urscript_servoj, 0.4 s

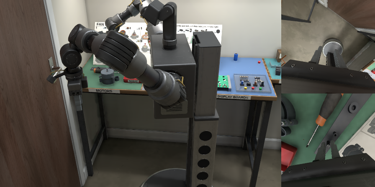R joints -24 115 -8 103 -52 15 77, 367 -617 39, 1 0 -100, 58 -81 1, 18. L joints 150 35 -125 117 -73 44 -10, 428 280 303, 0 0 -100, 13 -99 0, 39. Torso joints 656. Base. Camera 165 1320 962, 2 -86 -51, -100 1 -4
servoj([-0.4206, 2.0081, -0.1338, 1.8013, -0.9085, 0.2547, 1.3374]) # right
rq_move(214) # right
servoj([2.6215, 0.6146, -2.1800, 2.0367, -1.2788, 0.7636, -0.1713]) # left
rq_move(164) # left
set_torso([0.656])
set_base([0.000, 0.000, 0.0000])

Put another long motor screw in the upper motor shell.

servoj([-0.4017, 2.0144, -0.1407, 1.8045, -0.9172, 0.2636, 1.3380]) # right
rq_move(241) # right
set_base([0.000, 0.000, -0.0001])
